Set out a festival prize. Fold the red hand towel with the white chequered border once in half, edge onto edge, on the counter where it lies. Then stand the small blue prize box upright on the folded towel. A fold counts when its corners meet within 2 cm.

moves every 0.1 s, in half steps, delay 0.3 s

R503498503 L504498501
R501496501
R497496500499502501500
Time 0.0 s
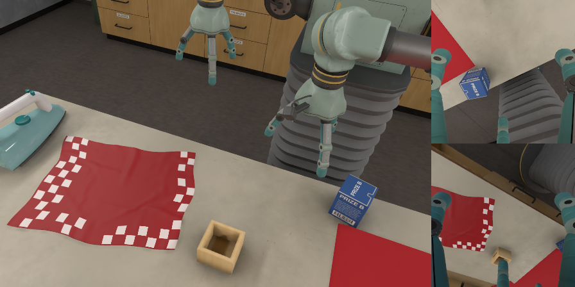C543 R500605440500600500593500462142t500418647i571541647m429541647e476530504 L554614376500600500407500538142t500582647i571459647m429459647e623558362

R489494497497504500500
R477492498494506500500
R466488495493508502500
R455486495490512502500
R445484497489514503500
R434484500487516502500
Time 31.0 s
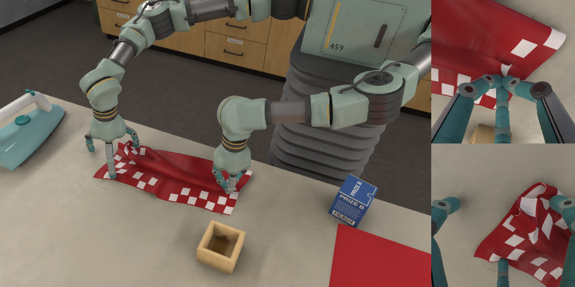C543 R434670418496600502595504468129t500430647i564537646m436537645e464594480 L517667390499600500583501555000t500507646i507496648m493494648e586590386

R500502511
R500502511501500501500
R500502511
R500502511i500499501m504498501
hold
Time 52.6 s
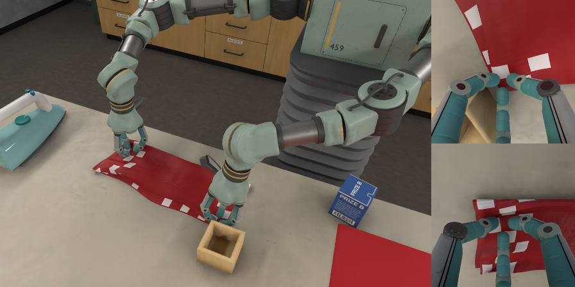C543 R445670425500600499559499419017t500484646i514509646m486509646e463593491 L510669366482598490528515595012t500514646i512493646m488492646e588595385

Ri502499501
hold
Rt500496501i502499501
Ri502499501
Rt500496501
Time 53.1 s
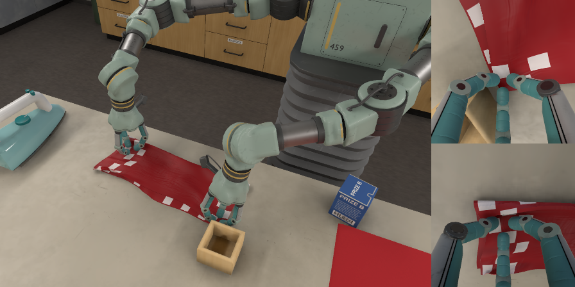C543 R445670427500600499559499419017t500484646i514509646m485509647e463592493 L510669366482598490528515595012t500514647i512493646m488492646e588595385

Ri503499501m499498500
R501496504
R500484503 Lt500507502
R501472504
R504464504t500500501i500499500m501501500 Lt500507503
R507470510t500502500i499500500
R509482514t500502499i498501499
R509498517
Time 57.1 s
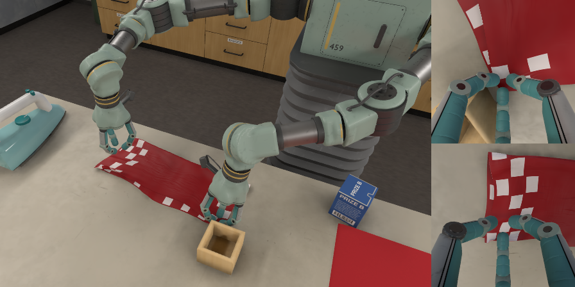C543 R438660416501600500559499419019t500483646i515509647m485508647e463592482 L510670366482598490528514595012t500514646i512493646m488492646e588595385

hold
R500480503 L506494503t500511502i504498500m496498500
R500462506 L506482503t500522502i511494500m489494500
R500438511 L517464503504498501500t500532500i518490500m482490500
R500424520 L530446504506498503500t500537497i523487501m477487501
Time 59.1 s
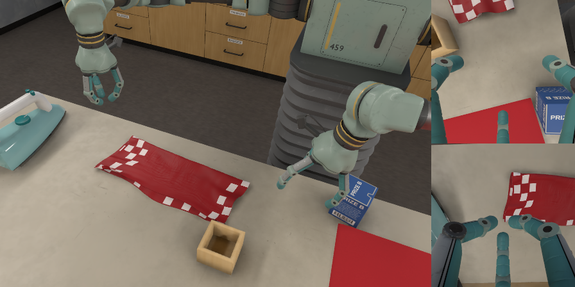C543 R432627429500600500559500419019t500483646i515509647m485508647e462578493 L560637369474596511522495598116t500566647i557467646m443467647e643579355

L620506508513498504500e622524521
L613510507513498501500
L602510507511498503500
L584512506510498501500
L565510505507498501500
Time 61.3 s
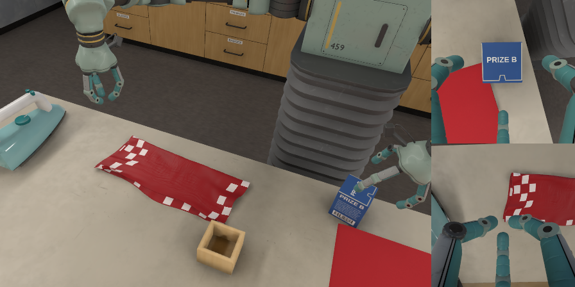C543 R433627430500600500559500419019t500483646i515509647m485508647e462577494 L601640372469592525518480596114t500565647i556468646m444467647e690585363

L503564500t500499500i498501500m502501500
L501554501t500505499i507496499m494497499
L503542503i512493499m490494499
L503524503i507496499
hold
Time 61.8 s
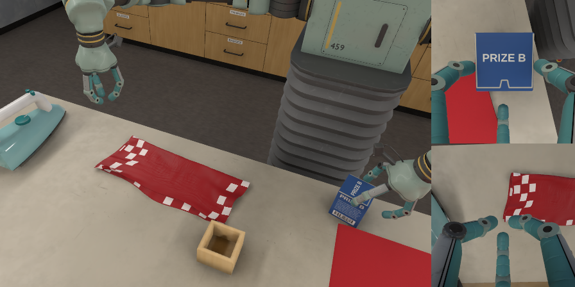C543 R433627430500600500559500419019t500483646i515509647m485508647e462577494 L601654371469592524516480597092t500556647i545474647m454474648e689592363

L501500501
hold
hold
hold
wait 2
L500498500
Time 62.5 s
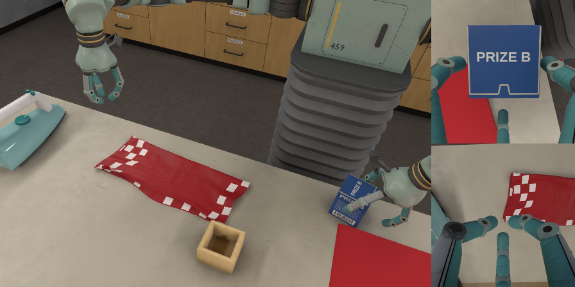C543 R433627430500600500559500419019t500483646i515509647m485508647e462577494 L601659371469592524516480597110t500563647i555469646m446469647e689595364

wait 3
Lt500494500i496502500m503502500
Lt500486500i489506500m510506500
Li489506500
Lt500492500i489506500m510506500
Lt500509500i489506500m510506500
Li500501500m510506500
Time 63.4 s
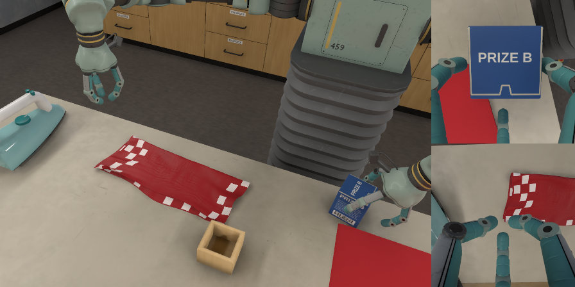C543 R433627430500600500559500419019t500483646i515509647m485508647e462577494 L601659371469592524516480597101t500557647i551471646m449471647e689595364

Li502500500m510506500
Lm511506500
Lt500493500i494503500m503501499
Lt500487499i485508498m507504497
Lt500490500i494503500m504502500
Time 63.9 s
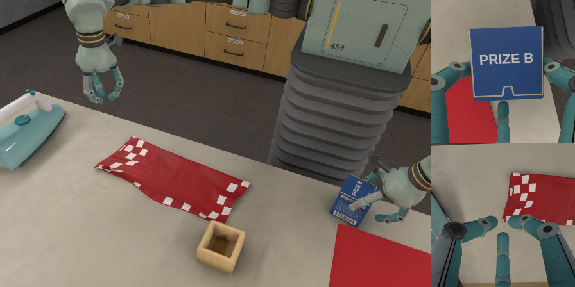C543 R433627430500600500559500419019t500483646i515509647m485508647e462577494 L601659371469592524516480597085t500560647i542476646m464479647e689595364

Lt500498500i499501500m501501500
Lt500494500i494507499m505503499
Lt500488499i486511497m511507496
Lt500485499i483513496m514508495
Lt500483498i483514495m513507495
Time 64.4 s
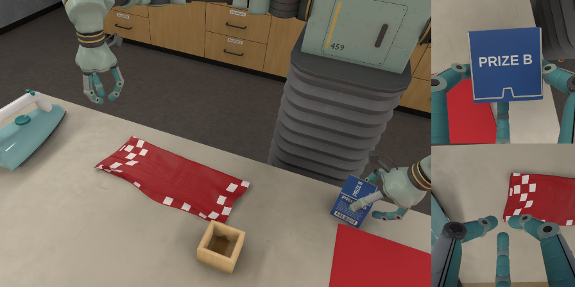C543 R433627430500600500559500419019t500483646i515509647m485508647e462577494 L601659371469592524516480597072t500554647i538476646m472484646e689595364

L503496503i484515495m508505497
L504484501i484516495m504503499
L504468501i485517496
L501450501
L501444501i486518495m505502498
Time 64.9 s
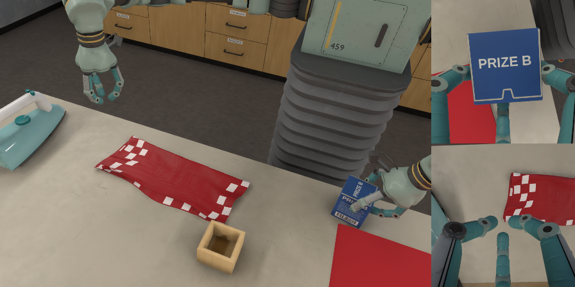C543 R432627430500600500559500419019t500483646i515509647m485508647e462577493 L601659371469592524517481597060t500552646i535476646m484490642e689595364

L501456501
hold
Li487519495m506502498
hold
hold
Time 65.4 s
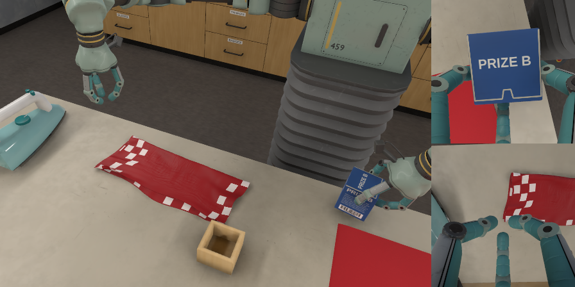C543 R433627430500600500559500419019t500483646i515509647m485508647e462577494 L601650371469592524516481597060t500552646i535476646m483490643e689591363

L475494506501498501500
L445490514i487520495
L410488521500496500500
L389488523
L376490528499494501500
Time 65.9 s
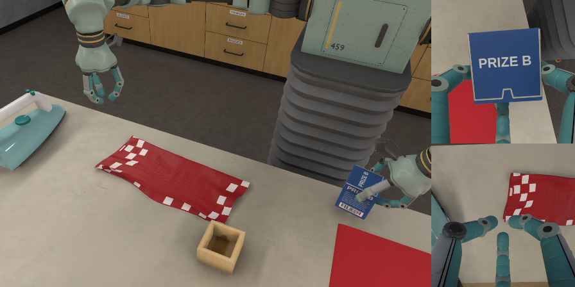C543 R433627430500600500559500419019t500483646i515509647m485508647e462577494 L600649371469592524516480597060t500552646i536476647m484490643e688590363

L376492528499494501500m504501498
R504496501 L377492529499494501500
L377492529499494501500
L376494527499494501500
L376496527500494503500
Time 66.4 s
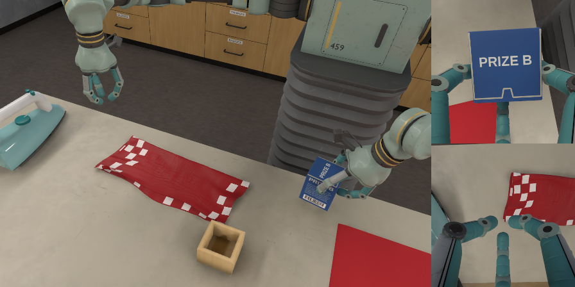C543 R432627429500600500559500419019t500483646i515509647m485508647e462577493 L576647376468592523513480597060t500552646i537477647m485490643e665592357

L376496527500494503500i486520494m503501499
L376496527499494501500
L376496527499494501500
L377496526499494501500
L377498526499494501500
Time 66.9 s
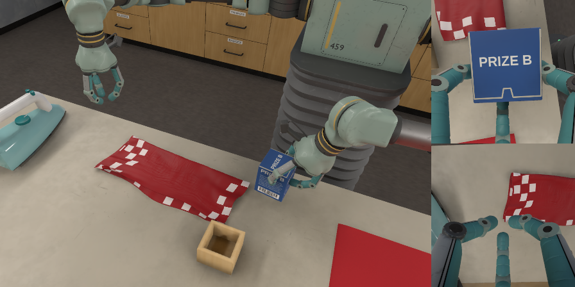C543 R433627430500600500559500419019t500483646i515509647m485508647e462577494 L547647382467592521509480598060t500552646i537477647m485490642e637593358

L377498526499494501500e378504563
L377500529499494501500
L380504529500494503500
L399518524
L424534518499496501500
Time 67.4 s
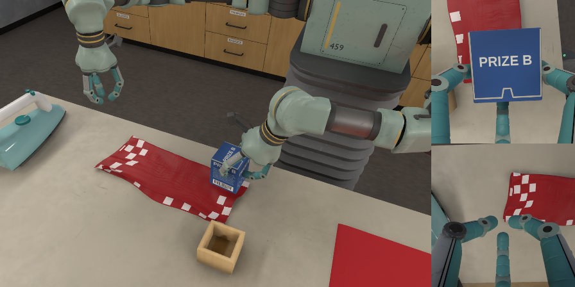C543 R432627430500600500559500419019t500483646i515509647m485508647e462577494 L519647387466592519504481598060t500552646i537477647m485490642e609592368

L456544511499498501500
L482542505
L496532501
L504522501
L504510501
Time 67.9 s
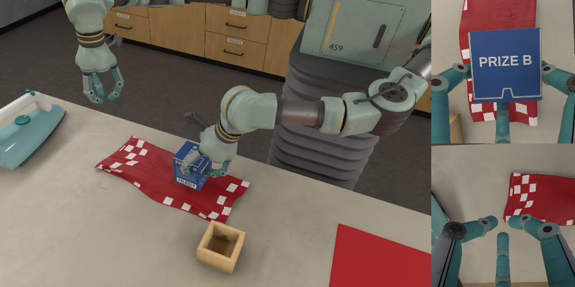C543 R432627430500600500559500419019t500483646i515509647m485508647e462577494 L498653392466592518501481598060t500552646i537477647m485490642e589594384

hold
hold
hold
hold
hold
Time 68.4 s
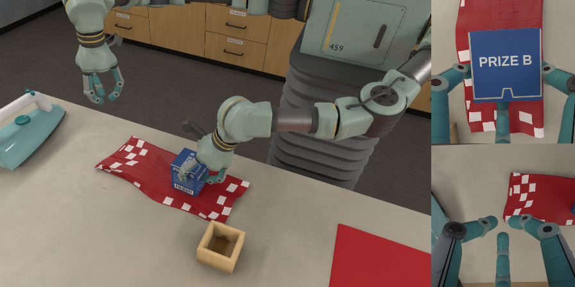C543 R433627429500600500559500419019t500483646i515509647m485508647e462577493 L497658392465592518501481598060t500552646i537477647m485490642e588597386

hold
L506496503
hold
L506496503
hold
Lm502501499
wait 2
Lt500492500i492509498m501500500
Lt500499500i500500501m501500500
Lt500502500i501499500m499499500
Lt500503500i502499500m498499500
Lt500504500i503500499m496498500
Lt500507500i507498500m487493502
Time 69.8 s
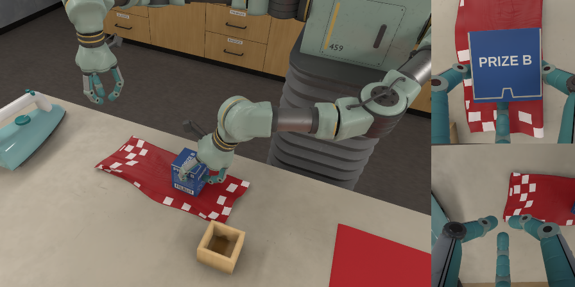C543 R433627430500600500559500419019t500483646i515509647m485508647e462577494 L497658392465592518501481598062t500553646i538476647m484490643e589597385

Lt500514500i513494500m472485504
Lt500510500i511495500m470483503
Lt500504500m476487502
Lt500496500
Lt500494500m494497500
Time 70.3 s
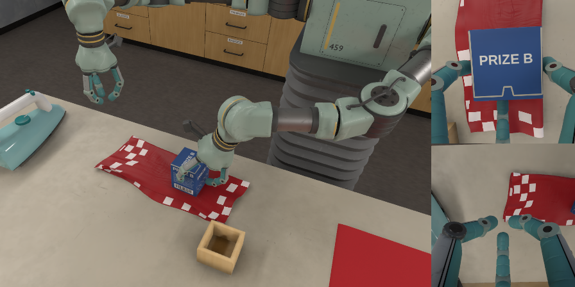C543 R433627430500600500559500419019t500483646i515509647m485508647e462577494 L497658392465592518501481598090t500565647i548472647m467480646e589597385

Lt500494500
L504486501
L504468501
L508438500
L514408497
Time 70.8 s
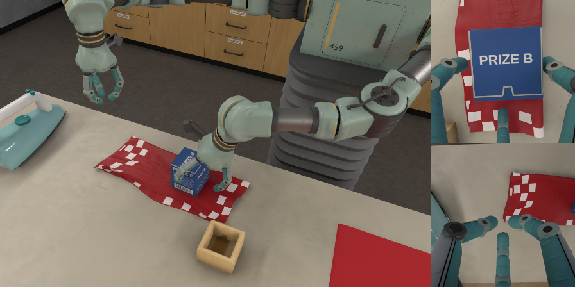C543 R433627430500600500559500419019t500483646i515509647m485508647e462577493 L497658392465592518501481598105t500561647i552470647m449470647e589597385

L524388493
L535382487
L548386479e535436461
L560392472e547442457
L563408472e547454460
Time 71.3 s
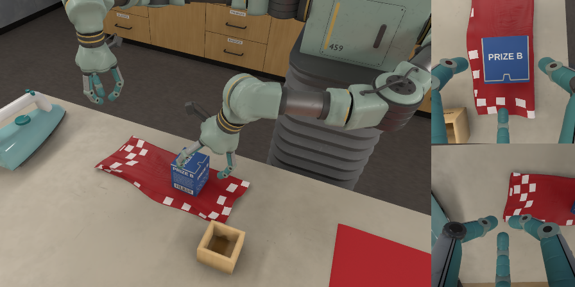C543 R433627430500600500559500419019t500483646i515509647m485508647e462577493 L499642391465592518501482598104t500560647i552470647m449470647e591588381

L560432475
L545456482
hold
hold
hold
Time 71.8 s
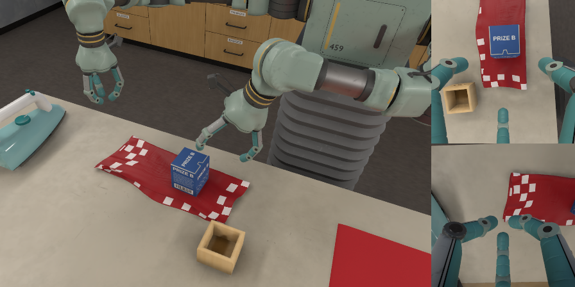C543 R433627429500600500559500419019t500483646i515509647m485508647e462577494 L511622385465592518501482598104t500560647i552470647m449470647e601576371

hold
hold
hold
hold
hold
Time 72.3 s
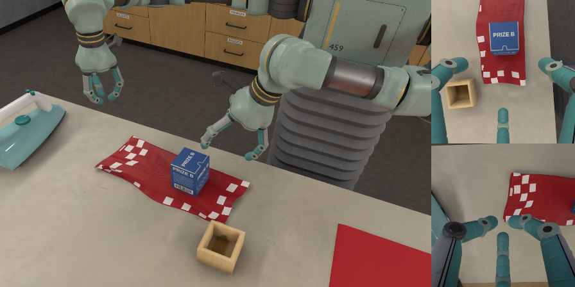C543 R432627430500600500559500419019t500483646i515509647m485508647e462577494 L513620384465592518501481598104t500560647i552470647m449470647e604575369

hold
hold
hold
hold
hold
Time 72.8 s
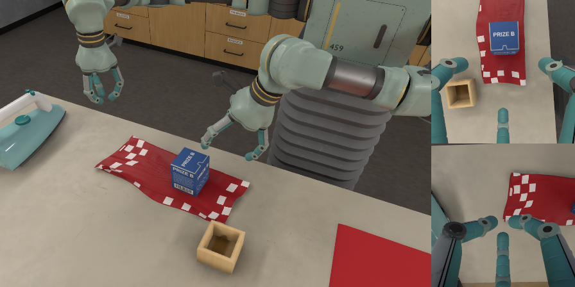C543 R433627430500600500559500419019t500483646i515509647m485508647e462577494 L513620384465592518501481598104t500560647i552470647m449470647e604575369

hold
hold
hold
hold
hold
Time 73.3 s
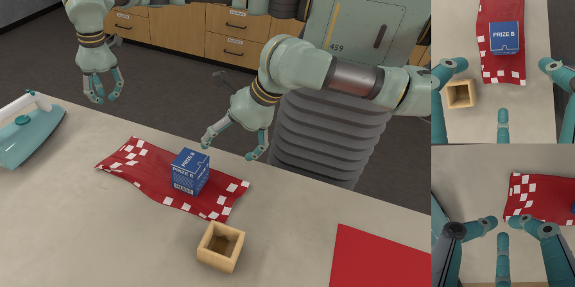C543 R433627430500600500559500419019t500483646i515509647m485508647e462577494 L513620384465592518501481598104t500560647i552470647m449470647e604575369

done
